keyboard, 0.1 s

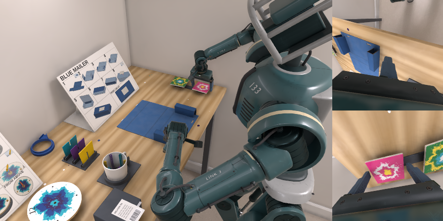R 199 835 1310, 13 97 22, -86 0 50, 101. L 28 793 783, -2 87 48, -49 41 -77, 0. Base. Camera 869, 0 61 79, 100 1 0

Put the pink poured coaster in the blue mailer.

R> x36
